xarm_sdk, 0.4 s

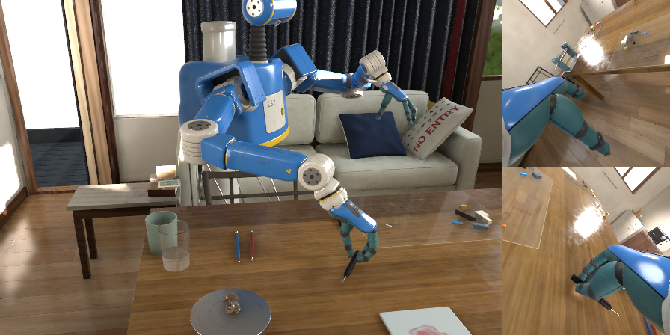R 597 -514 43, 0 0 -100, 100 4 0, 8, tips 15 34 124, 20 56 125, 4 57 125. L 507 216 182, 0 0 -100, -100 0 0, 96, tips 15 12 123, 21 -106 124, 4 -106 125. Base. Camera 815 -1412 611, -45 81 -37, 87 49 0
right.set_servo_cartesian([597.4, -514.1, 43.3, 179.8, -0.1, 92.1])
right.set_gripper_position(67)
right.move_thumb(15.0, 34.0, 124.3)
right.move_index(20.5, 56.2, 125.0)
right.move_middle(3.7, 56.9, 124.6)
left.set_servo_cartesian([507.0, 216.4, 182.5, 179.9, 0.0, -90.0])
left.set_gripper_position(850)
left.move_thumb(15.1, 12.0, 123.1)
left.move_index(21.2, -105.6, 124.2)
left.move_middle(4.0, -106.2, 125.3)
base.move(0.0, 0.0, 0.0)

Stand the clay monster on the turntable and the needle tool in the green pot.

right.set_servo_cartesian([591.9, -517.2, 51.6, 179.6, -1.2, 91.4])
right.set_gripper_position(0)
right.move_thumb(16.1, 45.0, 120.9)
right.move_index(20.5, 49.0, 122.4)
right.move_middle(4.4, 53.7, 123.2)
left.set_servo_cartesian([507.0, 216.5, 182.4, 179.9, 0.0, -90.0])
